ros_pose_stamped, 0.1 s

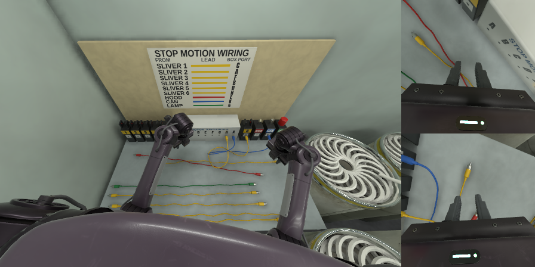R 489 -290 95, 15 -21 -97, -81 -58 0, 28. L 484 182 102, 16 20 -97, 79 -61 0, 28. Base. Head 10 52. Camera 129 13 680, 60 11 -79, 17 -98 0
right_pose: {position: {x: 0.4889, y: -0.2896, z: 0.0954}, orientation: {x: 0.882, y: -0.454, z: 0.114, w: 0.060}}
right_gripper: {position: 0.0281}
left_pose: {position: {x: 0.4843, y: 0.1823, z: 0.1024}, orientation: {x: -0.889, y: -0.439, z: -0.116, w: 0.055}}
left_gripper: {position: 0.0281}
base: {forward: 0.0000, left: 0.0000, turn_left: 0.000}
head: {pan: 0.175, tilt: 0.906}

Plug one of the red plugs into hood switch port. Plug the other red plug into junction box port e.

right_pose: {position: {x: 0.4793, y: -0.2799, z: 0.0938}, orientation: {x: 0.861, y: -0.492, z: 0.111, w: 0.066}}
left_pose: {position: {x: 0.4745, y: 0.2185, z: 0.0993}, orientation: {x: -0.863, y: -0.488, z: -0.113, w: 0.065}}
base: {forward: -0.0002, left: 0.0000, turn_left: 0.000}
